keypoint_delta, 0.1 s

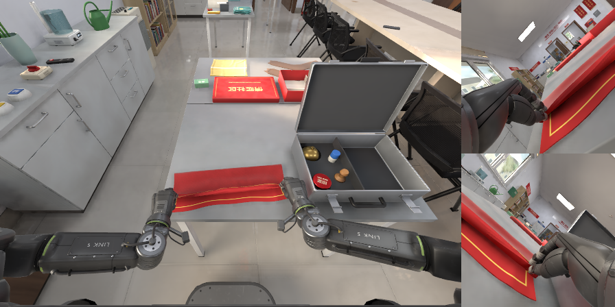R 187 571 329, -7 79 61, -9 -61 78, 0, tips 13 31 106, 19 40 105, 6 41 107, -9 36 47, -19 35 43. L -193 571 289, -3 79 61, 4 61 -79, 0, tips 12 -30 105, 19 -39 104, 6 -40 106, -8 -36 47, -18 -35 42. Base. Head 0 50. Camera 1378, 0 77 64, 100 0 0

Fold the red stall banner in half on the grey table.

R500499499501503497500498504t502516494i500497498m499496495r500500502l500500501 L500499499t503482492i498502498m498504496r500500500l501501501 B500500500
